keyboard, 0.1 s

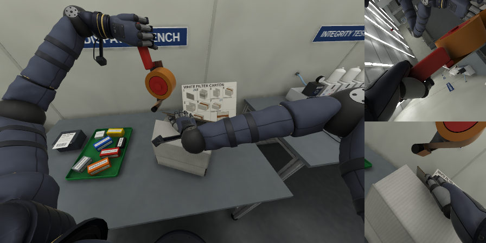R -6 405 372, -5 94 33, -14 -34 93, 30, tips 55 104 75, 26 143 97, 4 153 102, -17 144 98, -40 120 88. L -89 70 506, 75 15 64, -65 -5 76, 0, tips 36 -62 103, 20 -35 73, 5 -34 71, -9 -30 67, -21 -29 64. Base. Head 16 42. Camera 1413, 0 67 74, 100 0 0

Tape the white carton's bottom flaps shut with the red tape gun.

R> a1 f12 s4 x1 L> d22 s7 j1
